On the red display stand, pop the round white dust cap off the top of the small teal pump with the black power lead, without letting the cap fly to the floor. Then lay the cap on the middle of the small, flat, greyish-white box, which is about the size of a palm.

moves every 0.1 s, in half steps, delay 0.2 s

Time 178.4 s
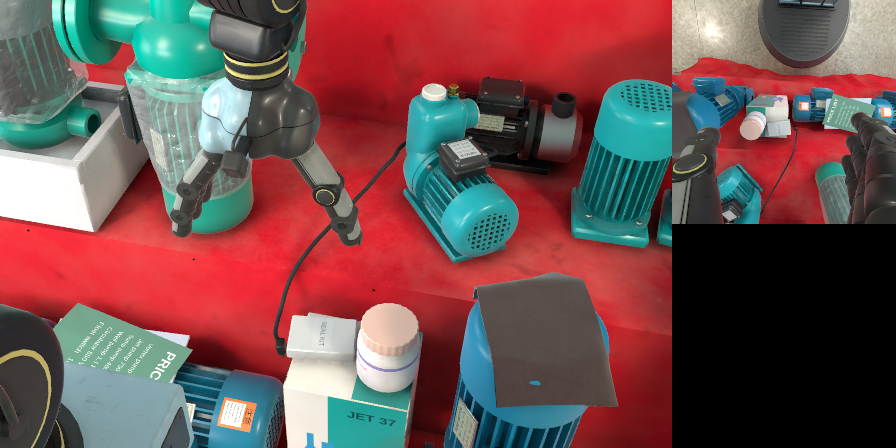C542 R480631399500600500403500523153t500408676i530590678m500590678r470590678e441472337

hold
R500504500
R500516500e500516500
R500532500e500534497
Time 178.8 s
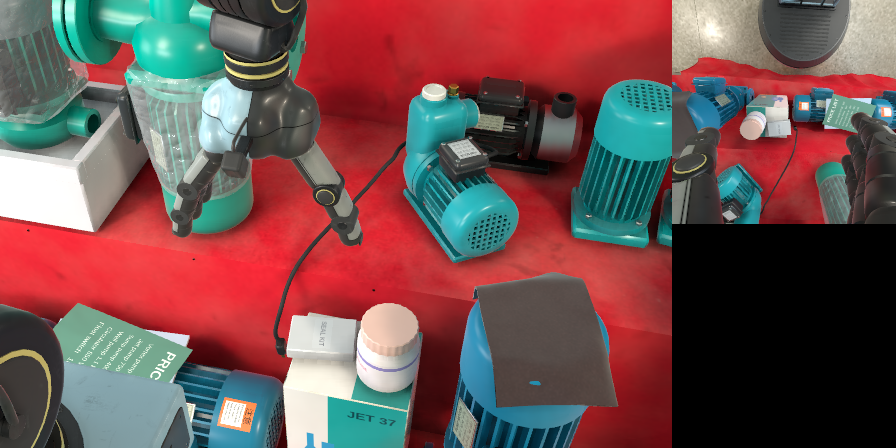C542 R480631399500600500403500523153t500408676i530590678m500590678r470590678e441472337

R498546499e500546500
R500554500e503546510
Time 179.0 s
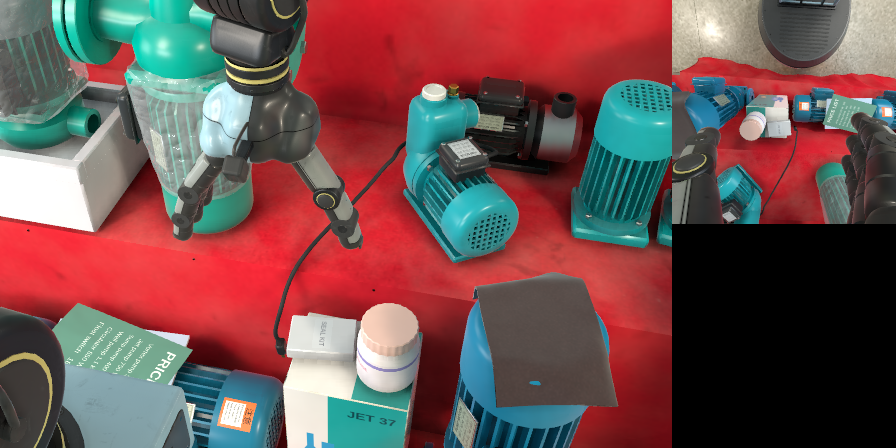C542 R480633399500600500403500523153t500408676i530590678m500590678r470590678e442473337

R500552500e502544507
R500548500e502544504
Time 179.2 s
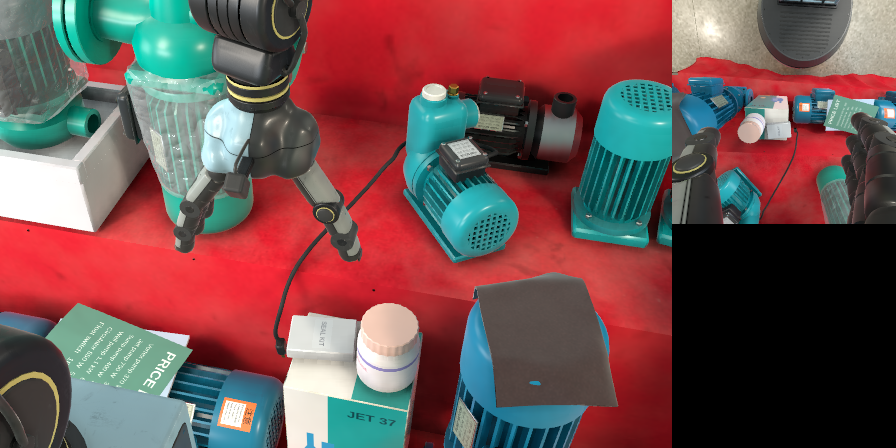C542 R480638399500600500403500523153t500408676i530590678m500590678r470590678e442478337

R500542500e500542500
R500540500e498542499
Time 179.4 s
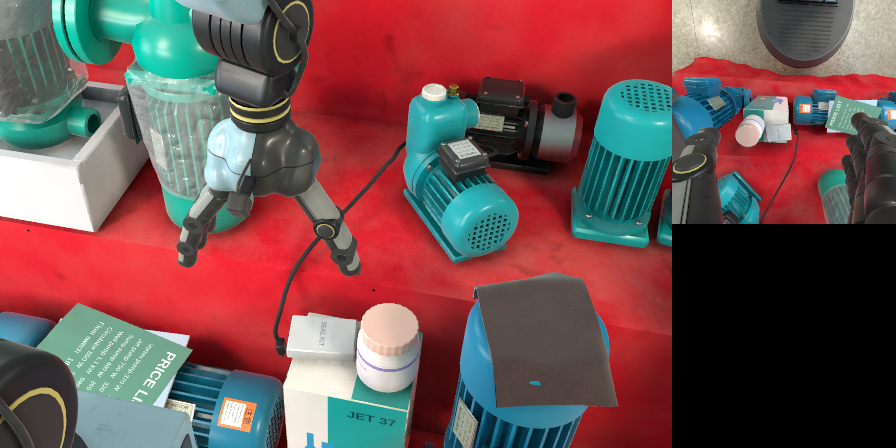C542 R480644400500600500403500523153t500408676i530590678m500590678r470590678e442482339

R500540500e500542497
R500542500e500542497
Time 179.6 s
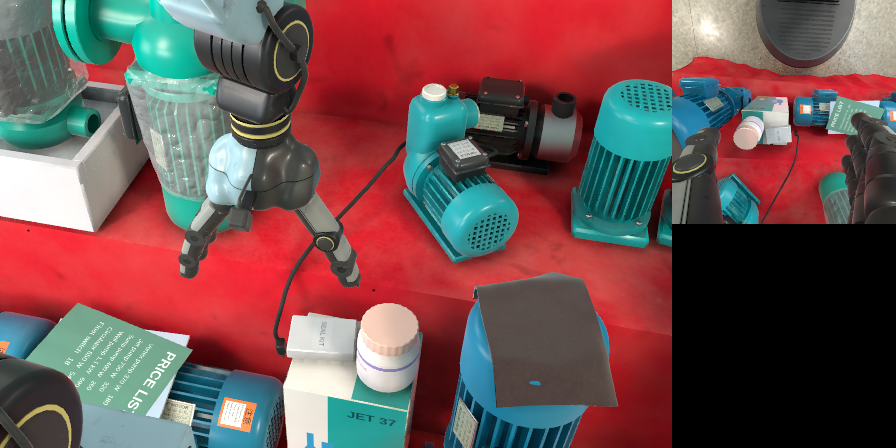C542 R480648399500600500403500523153t500408676i530590678m500590678r470590678e442487339

R500542500e500544500
R500536500e498542493
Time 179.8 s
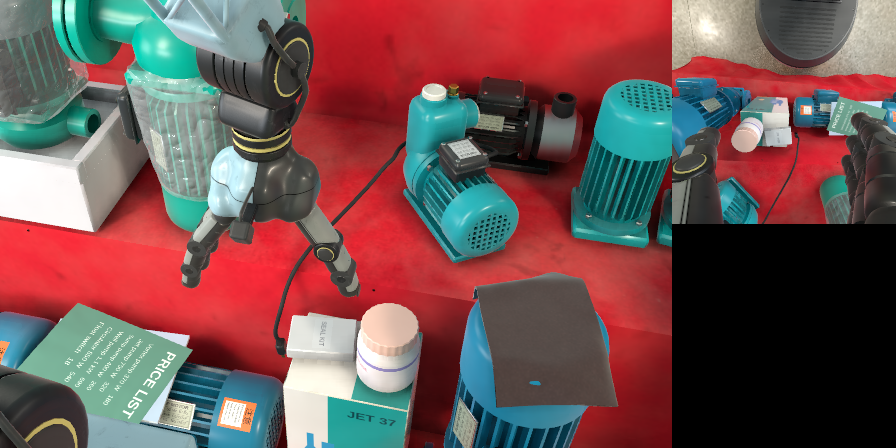C542 R480652399500600500403500523153t500408676i530590678m500590678r470590678e442491338

R500522500e495534486
hold
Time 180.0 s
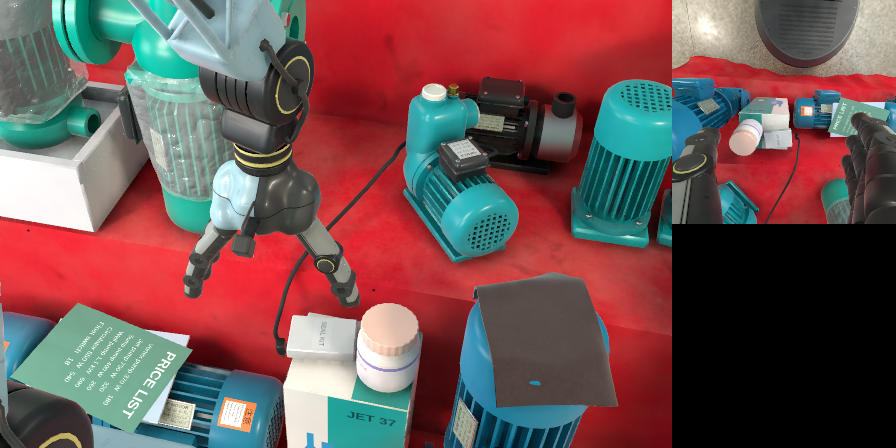C542 R480657399500600500403500523153t500408676i530590678m500590678r470590678e442496338

hold
hold
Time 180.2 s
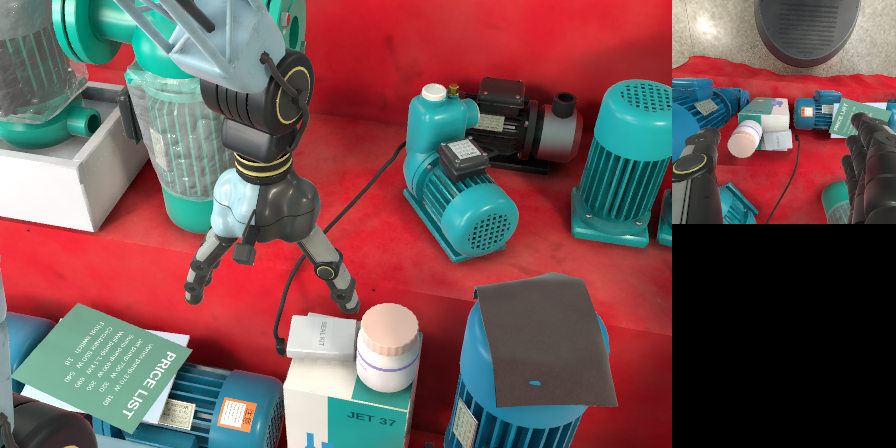C542 R480659399500600500403500523153t500408676i530590678m500590678r470590678e442499337

hold
hold
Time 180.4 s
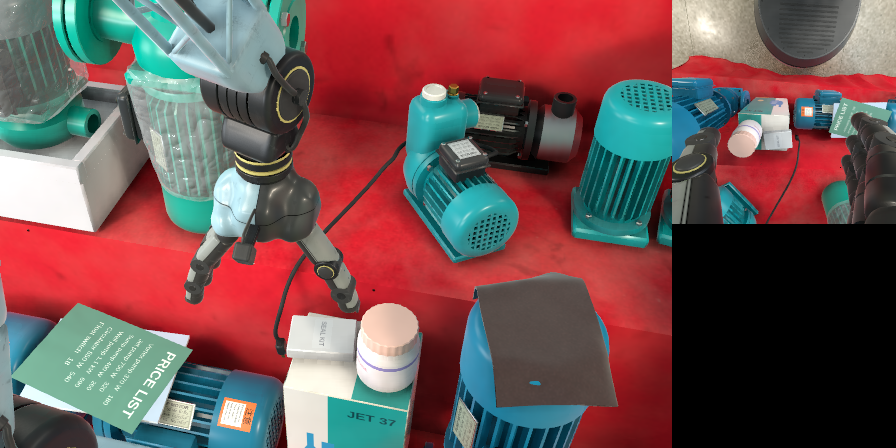C542 R480658400500600500403500523153t500408676i530590678m500590678r470590678e441500336

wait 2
Re496506492
Re494512485
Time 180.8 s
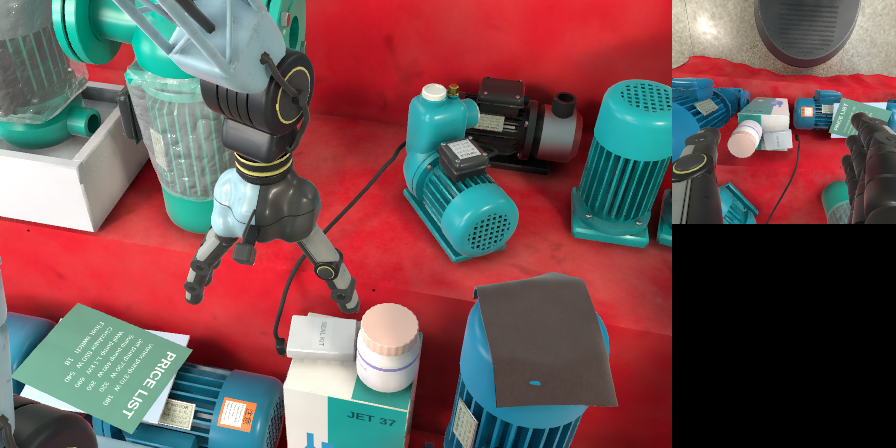C542 R480658399500600500403500523153t500408676i530590678m500590678r470590678e441500337

R500498500e493516480
Re493518480
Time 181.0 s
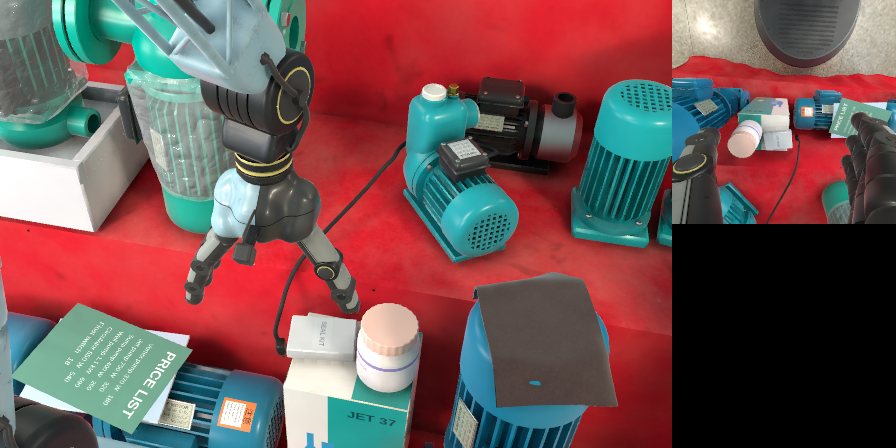C542 R480659399500600500403500523153t500408676i530590678m500590678r470590678e441500336

Re493522477
R500500500e491526473
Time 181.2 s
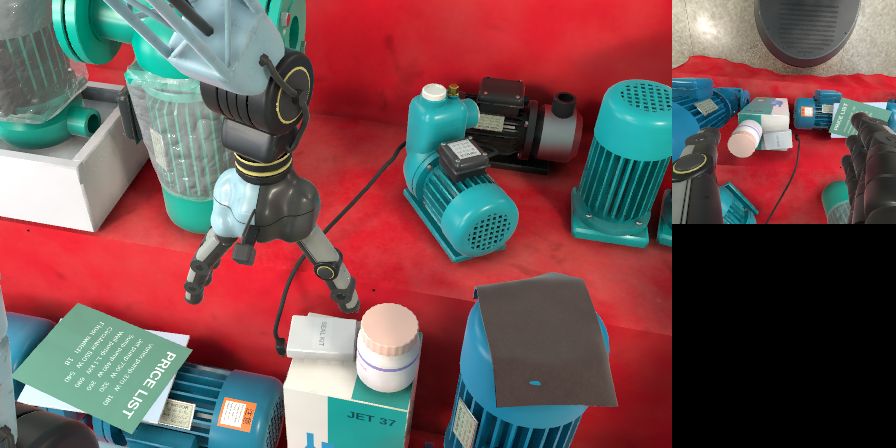C542 R480658399500600500403500523153t500408676i530590678m500590678r470590678e441502334

Re490530470
Re489532469
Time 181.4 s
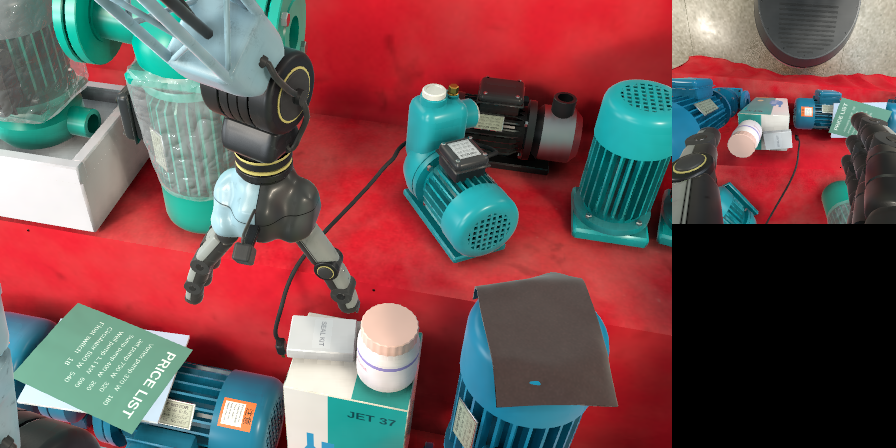C542 R480658400500600500403500523153t500408676i530590678m500590678r470590678e440504332

Re489536469
Re490538467
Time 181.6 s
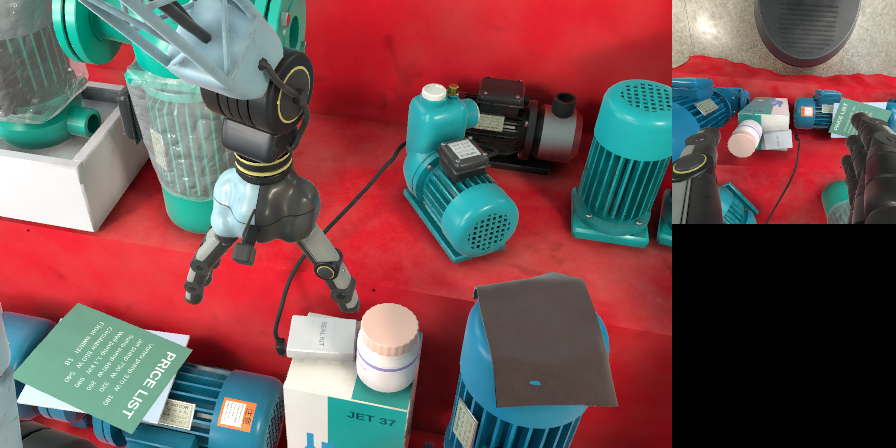C542 R480658399500600500403500523153t500408676i530590678m500590678r470590678e439507329

Re488540466
Re489542469
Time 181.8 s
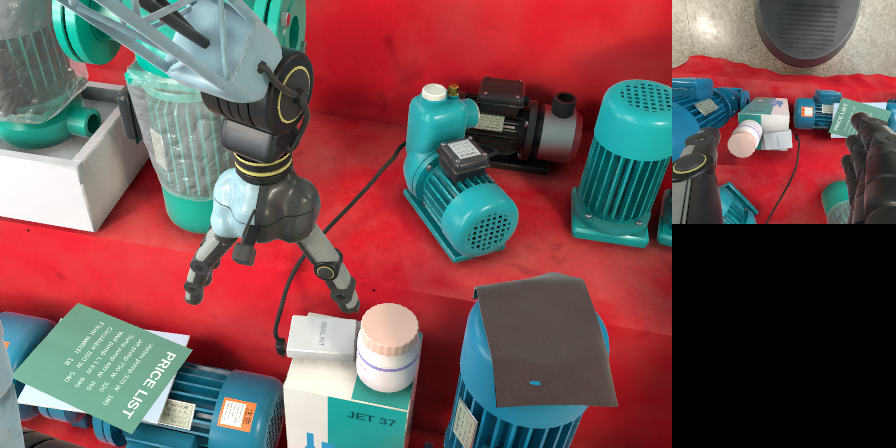C542 R480658399500600500403500523153t500408676i530590678m500590678r470590678e438511325

Re489542469
Re490542470
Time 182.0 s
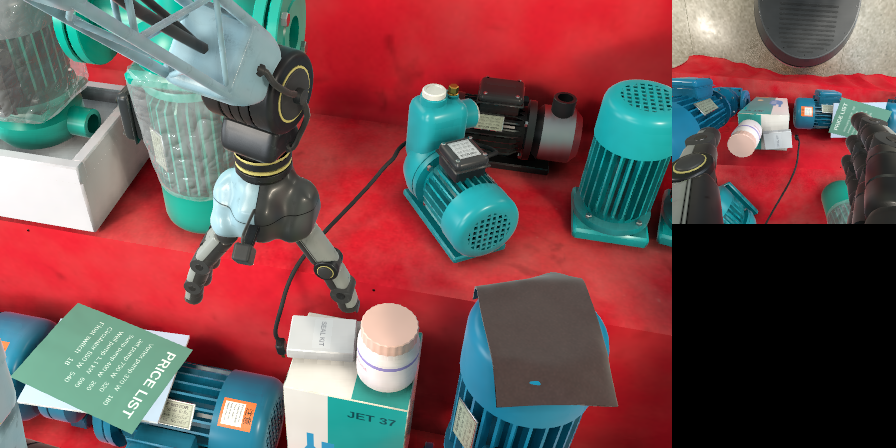C542 R480658399500600500403500523153t500408676i530590678m500590678r470590678e436515322

Re491544473
Re491544473
